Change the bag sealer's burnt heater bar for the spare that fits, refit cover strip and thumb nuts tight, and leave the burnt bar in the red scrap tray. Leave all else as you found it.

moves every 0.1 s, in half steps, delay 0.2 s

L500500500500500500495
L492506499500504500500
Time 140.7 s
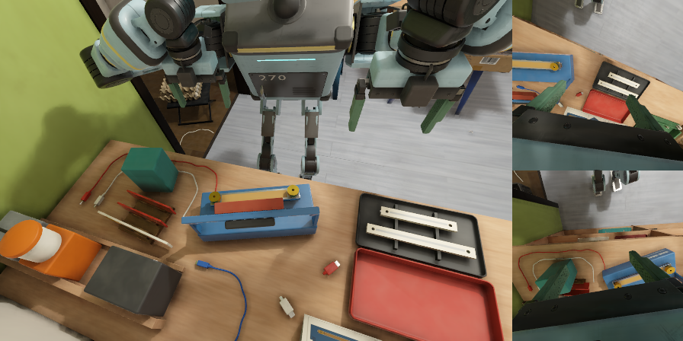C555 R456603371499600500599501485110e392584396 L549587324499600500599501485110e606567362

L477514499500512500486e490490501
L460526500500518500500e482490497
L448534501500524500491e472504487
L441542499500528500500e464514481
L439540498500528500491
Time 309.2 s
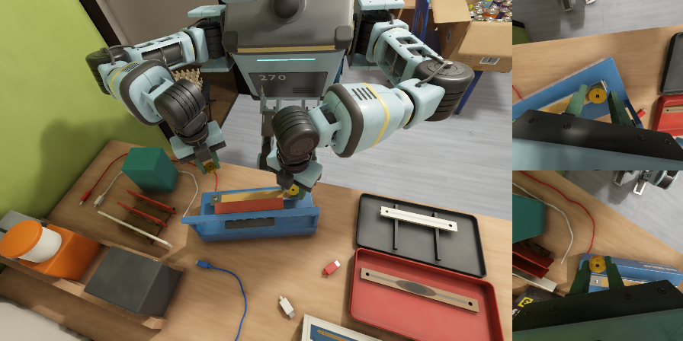C555 R455630339499600500591501541027e398584390 L508638322499600500593500464040e580589349

L498500501500396500500
L500500500500398500500
L500500500500398500500
L500498500500398500500
L500498500500398500500
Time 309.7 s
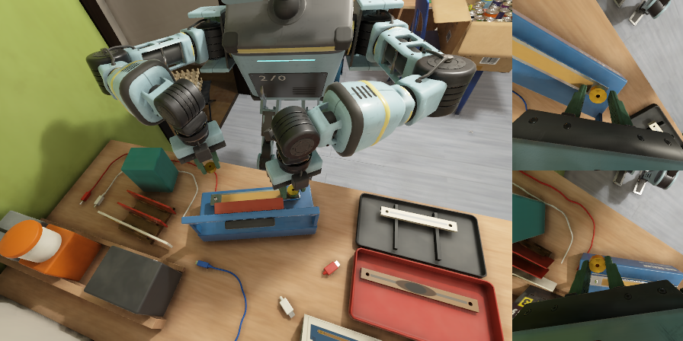C555 R455629339499600499591501541027e398585390 L508638322500600500587500550040e579586350

L500500500500396500500e500486503
L500502500500396500500
L499500498500398500500
L500500500500402500500
L500498500500418500500
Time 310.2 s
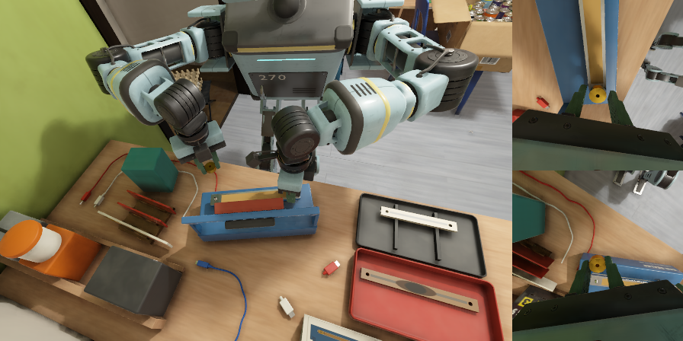C555 R455629339499600500591501541027e398584390 L507638323500600500507500600040e579584350

L500500500500442500500e497488503
L500500500500470500500
L500498500500490500500
hold
L500500500500500500480
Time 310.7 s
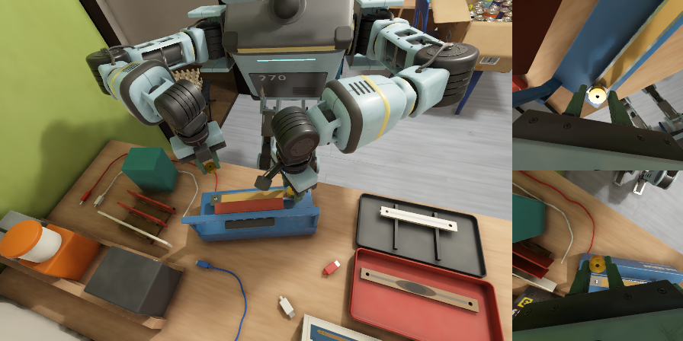C555 R455629339499600500591501541027e398584390 L507638323501600500453500588040e579582351

hold
hold
hold
L500500500500502500500
L501500502500508500500
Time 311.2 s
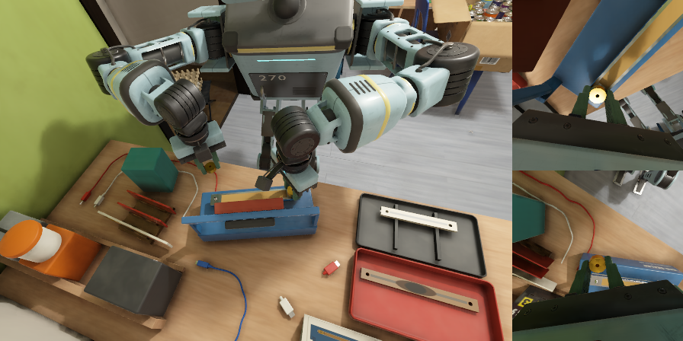C555 R455629339499600500591501541027e398584390 L507637322501600500452500588027e579582351

L501502502500514500490
L501502502500520500500
L501502502500528500500
L500502500500530500500
L500502500500530500500
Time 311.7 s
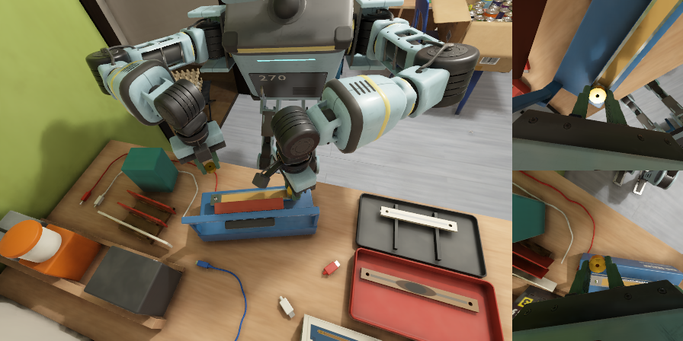C555 R455629339499600500591501541027e398584390 L507637323500600500469500595027e579582351

L500502500500524500500
L501500502500518500500
hold
hold
hold
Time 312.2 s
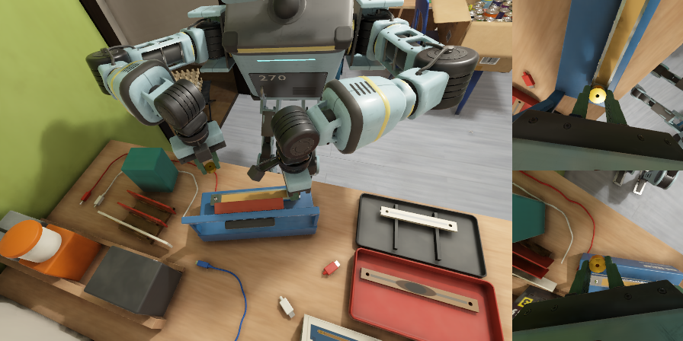C555 R455630339499600500591501541027e398584390 L507637323500600500485500599027e579583351

L500500500500514500500
L501500502500526500500
L501500502500530500500
L501500502500530500500
L501500502500530500500
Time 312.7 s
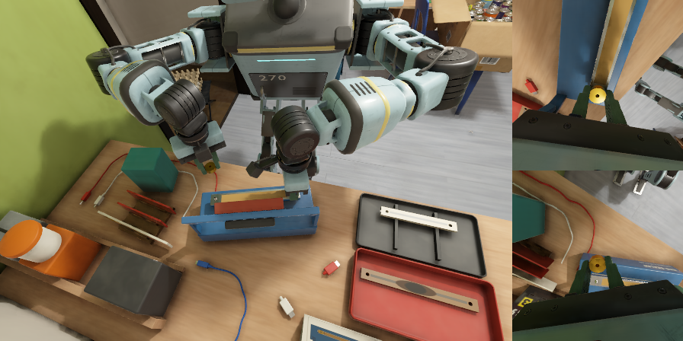C555 R455629339499600500591501541027e398584390 L507637323500600500501500600027e579584350

L501500502500528500500
L501500502500518500500
hold
hold
L502500499500512500500
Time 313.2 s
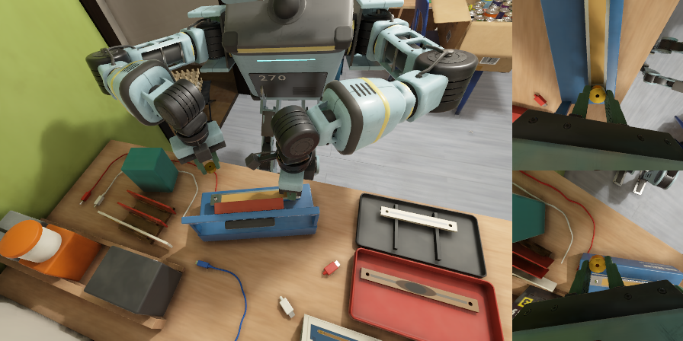C555 R455629339499600500591501541027e398584390 L507637323500600500521500598027e579584350

L502500499500526500500
L502500499500530500500
L502500499500530500500
L502500499500530500500
L502500499500528500500
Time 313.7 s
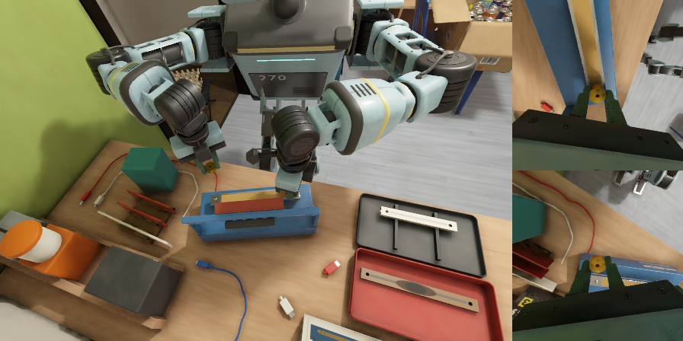C555 R455629339499600500591501541027e398584390 L507637323500600500544500590027e579585350

L502500499500516500500
hold
L502500499500500500500
hold
L502500499500502500500
L502500499500512500500
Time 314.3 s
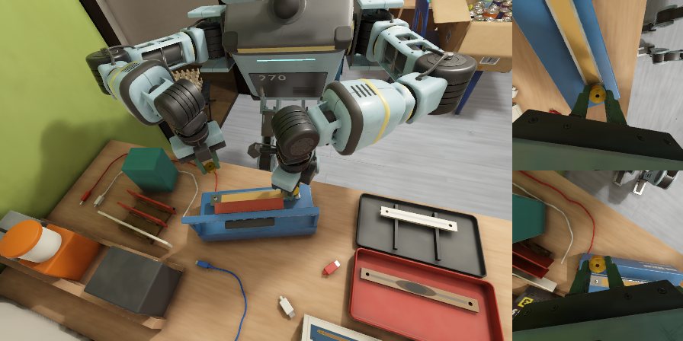C555 R455629339499600500591501541027e398584390 L508637323500600500553500585027e579586350

L502500499500524500500e497496500
L502500499500530500500
L502500499500530500500
L502500499500530500500
L502500499500528500500
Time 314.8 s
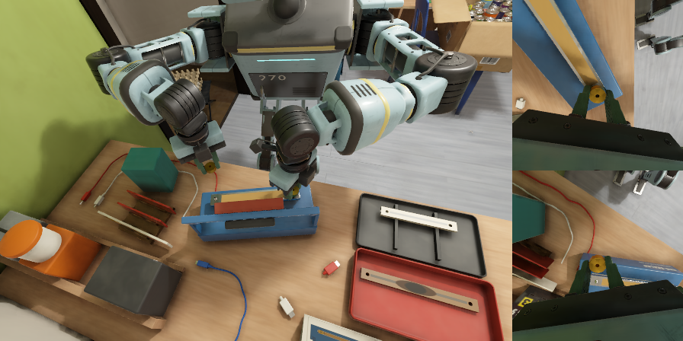C555 R455629339499600499591501541027e398584390 L508637323500600500570500572027e579586350

L502500499500516500500
hold
hold
L502500499500514500500
L500500497500526500500
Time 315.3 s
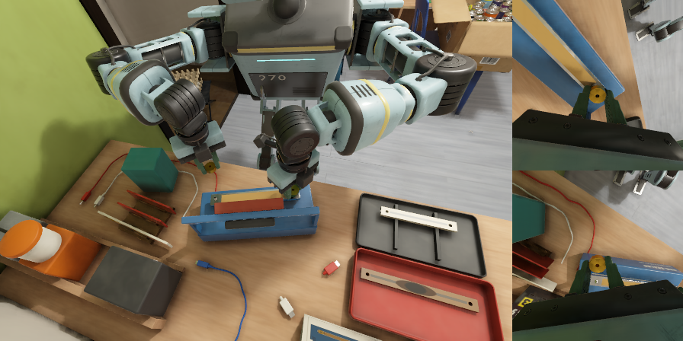C555 R455629339499600500591501541027e398584390 L508637323500600500579500562027e579586350

L500500497500530500500
L500500497500530500500
L500500497500530500500
L500500497500528500500
L500500497500516500500
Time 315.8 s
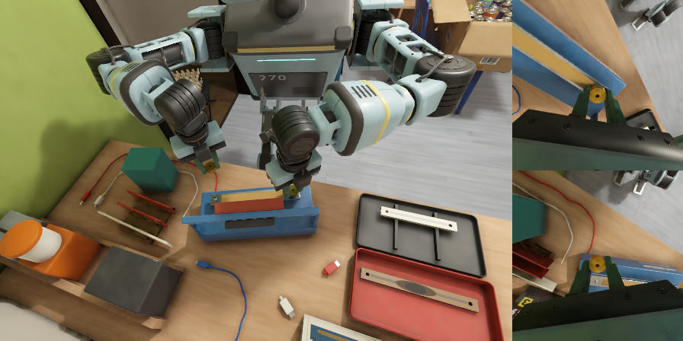C555 R455629339499600499591501541027e398584389 L508637323500600500592500538027e579587350

hold
L500500497500500500500
hold
L500500497500502500500
L500500497500512500500
L500500497500524500500
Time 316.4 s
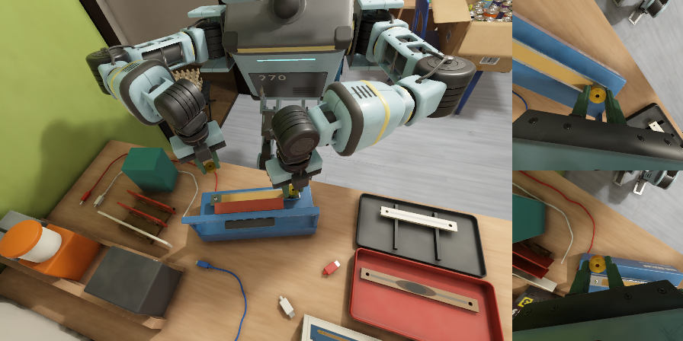C555 R455629339499600499591501541027e398584390 L508638323500600500595500530027e579587350

L500500497500530500500
L500500497500530500500
L500500497500530500500
L500500497500528500500
L500500497500516500500
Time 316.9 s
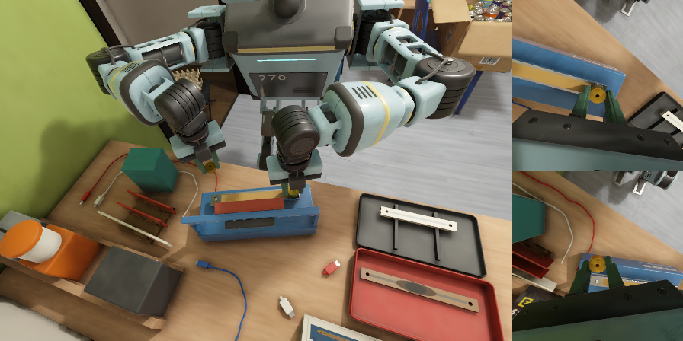C555 R455629339499600499591501541027e398584390 L508638323500600500600500504027e579588350

hold
hold
L500500497500512500500
L499500498500526500500e498494501
L500500497500530500500
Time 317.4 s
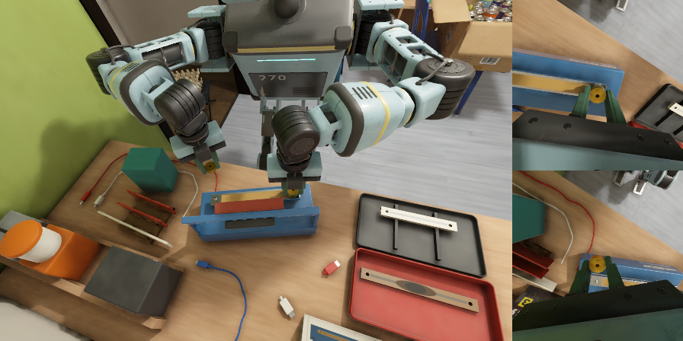C555 R455629339499600499591501541027e398584390 L508638323500600500600500490027e580589349

L500500497500530500500
L500500497500530500500
L499500498500528500500
L499500498500518500500
hold
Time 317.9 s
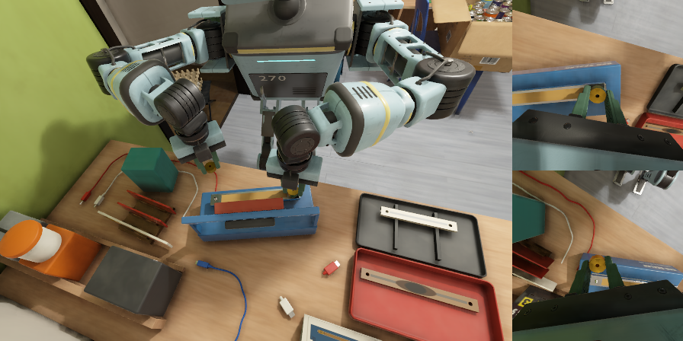C555 R455629339499600499591501541027e398585389 L508638322500600500593500464027e580588350

hold
L499500498500512500500
L497500497500526500500
L497500497500530500500
L497500497500530500500
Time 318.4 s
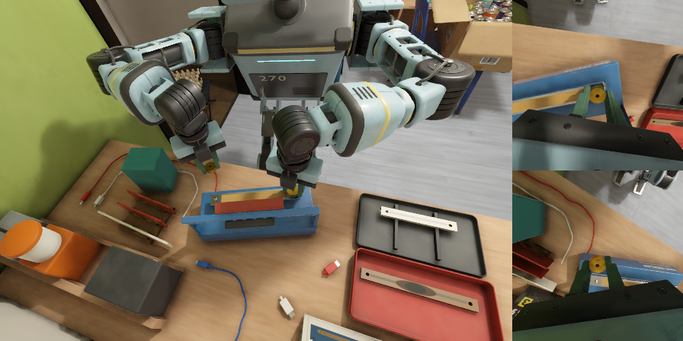C555 R455629339499600499591501541027e398585389 L508638322500600500589500454027e580589349

L497500497500530500500
L497500497500528500500
L497498497500518500500
hold
hold
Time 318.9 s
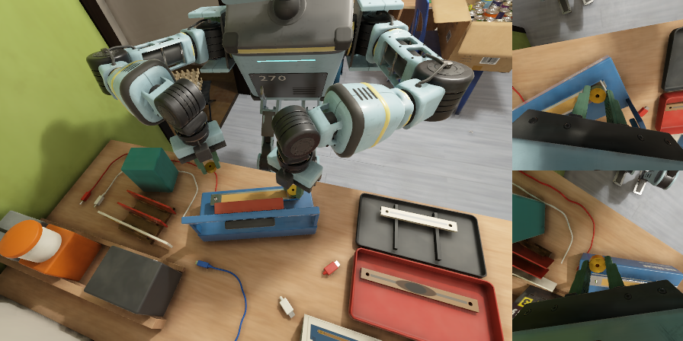C555 R455629339499600499591501541027e398585389 L508638322500600500574500433027e579590349

L497500497498512501500
L497500497498526501500
L497500497500530500500
L497500497500530500500
L497500497498532501500
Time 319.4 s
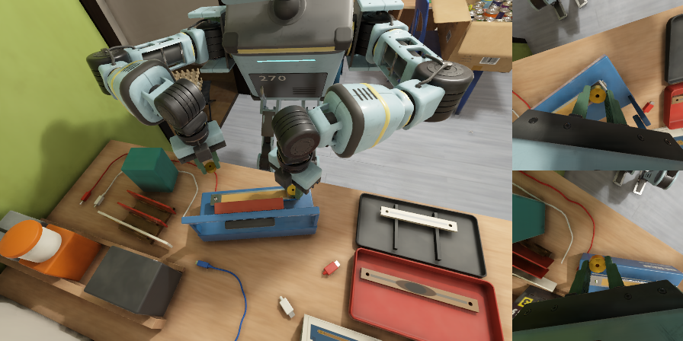C555 R455629339499600499591501541027e398585389 L508638322500600500564500423027e579590349

L499500498498530501500
L499500498498518501500
hold
hold
L497500500500502500514
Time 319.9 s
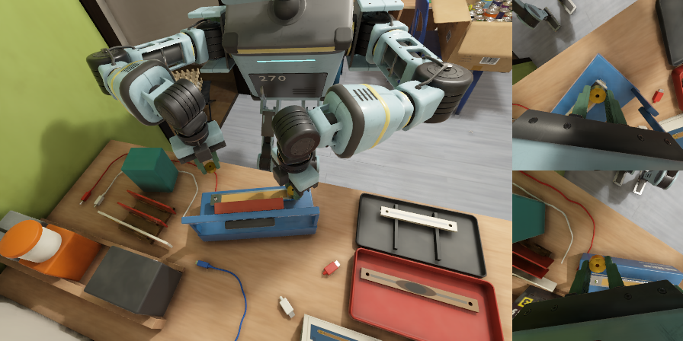C555 R455629339499600500591501541027e398585389 L508638322500600500548500412027e580591349

L497500500500502500513
hold
hold
L500500500500496500500
L500500500500478500500
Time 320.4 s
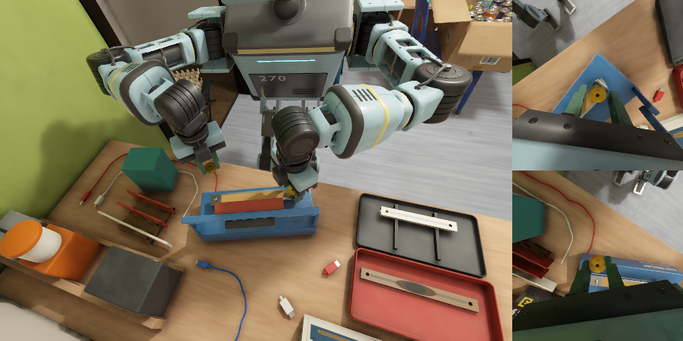C555 R455629339499600500591501541027e398585389 L508638322500600500548500412040e579591349

L500500500500456500500e500492500
L500500500500428500500
L499500498500406500500
L499500498500398500500
L500498500498396501500e501488502
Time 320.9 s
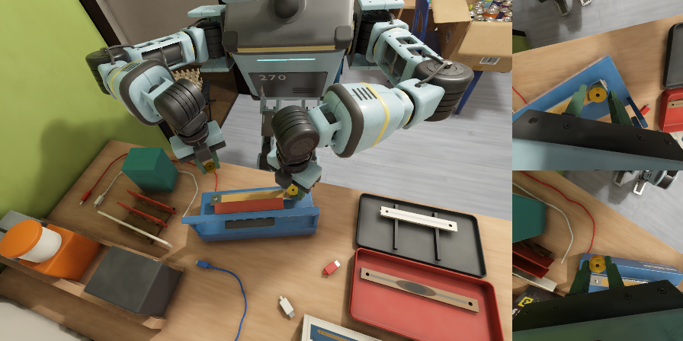C555 R455630339499600500591501541027e398584390 L508638322500600500585500448040e579589349

L500500500498396501500
L501500502500400500500
L500500500500418500500
L500500500500442500500
L500500500500468500500
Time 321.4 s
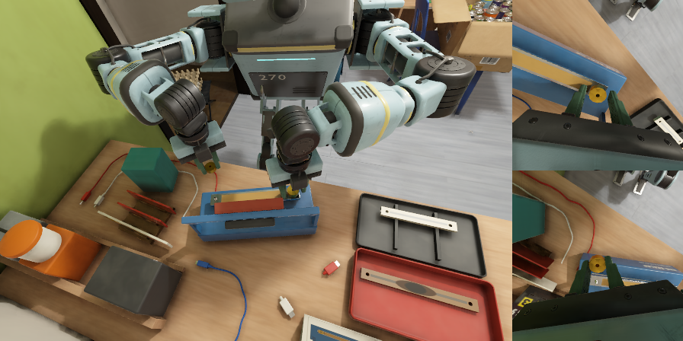C555 R455629339499600500591501541027e398584390 L508637322500600499593500536040e579587350

hold
hold
L500500500500500500480
hold
hold
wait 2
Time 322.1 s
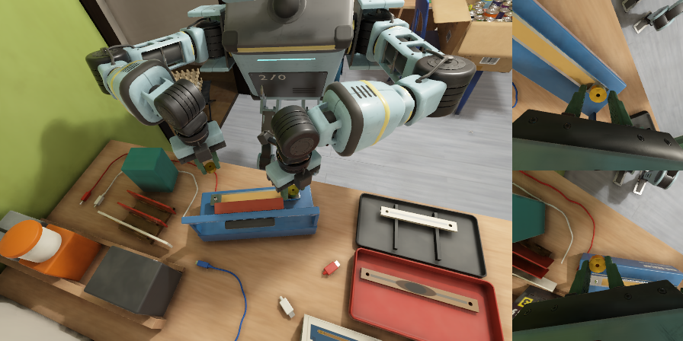C555 R455629339499600500591501541027e398584390 L508637322500600499587500549040e579587350

hold
hold
hold
hold
L499500498500500500490
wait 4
L500500500500508500500
L500500500500516500500
L498500501500520500500
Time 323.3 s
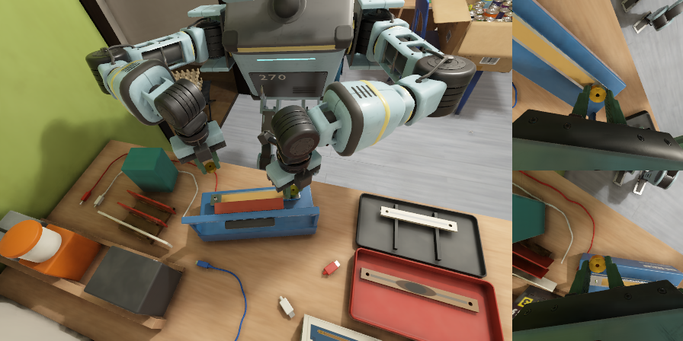C555 R455629339499600500591501541027e398584390 L508637322500600499587500549027e579587350

L498500501500522500500
L498500501500522500500
L498500501501520502500
L500502500501514502500
hold
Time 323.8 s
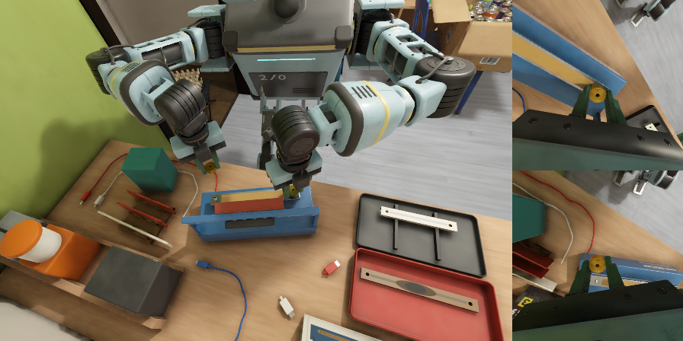C555 R455629339499600500591501541027e398584390 L508637322500600499595500532027e579588350

hold
L500500500500512500500
L500500500500522500500e501496502
L498500501500526500500
L498500501500526500500
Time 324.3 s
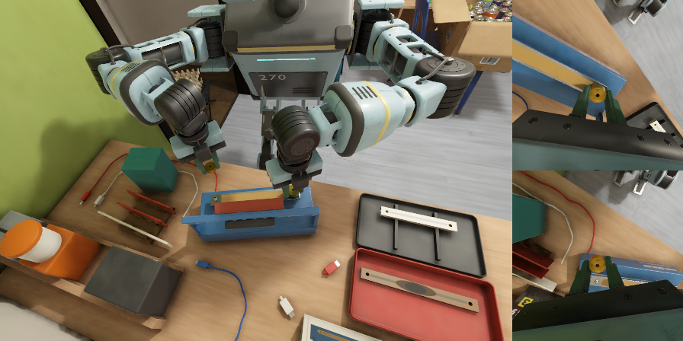C555 R455630339499600500591501541027e398585390 L508637322500600500597500524027e579587350

L500500500500528500500
L500500500500526500500
L500500500500518500500
hold
hold
